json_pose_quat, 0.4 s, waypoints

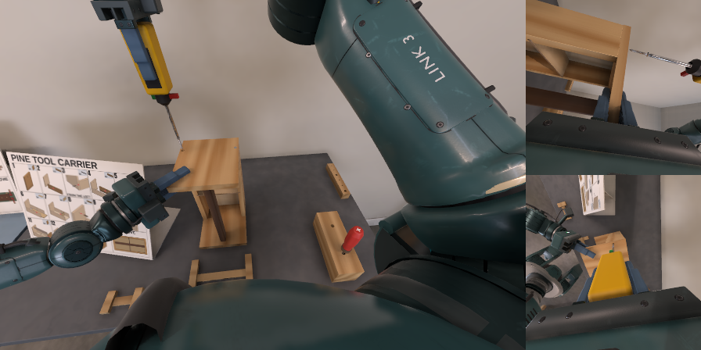R 538 -19 491, 0 0 -100, 94 -34 0, 42. L 452 -6 292, 41 -91 0, 0 0 100, 15. Base. Head -26 45. Camera 103 -36 593, 64 -31 -70, -44 -90 0
{"right": {"position": [0.538, -0.019, 0.491], "rotation": [0.002, 0.820, 0.573, 0.000], "gripper": 0.042}, "left": {"position": [0.452, -0.006, 0.292], "rotation": [0.691, 0.691, 0.151, 0.149], "gripper": 0.015}, "base": [0.000, 0.000, 0.000], "head": [-0.450, 0.781]}

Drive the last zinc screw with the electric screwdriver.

{"right": {"position": [0.539, -0.019, 0.490], "gripper": 0.032}, "left": {"position": [0.451, -0.006, 0.291], "rotation": [0.692, 0.688, 0.154, 0.153], "gripper": 0.000}, "head": [-0.449, 0.781]}
